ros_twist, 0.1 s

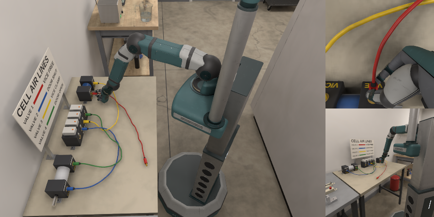R 732 107 42, 96 -4 -28, -26 26 -93, 6, tips 16 28 124, 16 54 126, 6 45 63. Base. Camera -170 784 1107, 33 -57 -75, -86 -52 1

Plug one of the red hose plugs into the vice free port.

twist: {linear: {x: 0.020, y: 0.009, z: 0.003}, angular: {x: -0.01, y: -0.03, z: 0.02}}
gripper: {position: 0.000}
thumb: {thumb_x: 0.001, thumb_y: 0.023, thumb_z: -0.011}
index: {index_x: 0.005, index_y: -0.026, index_z: -0.016}
middle: {middle_x: 0.000, middle_y: 0.000, middle_z: 0.000}
cmd_vel: {linear: {x: 0.000, y: 0.000}, angular: {z: 0.00}}
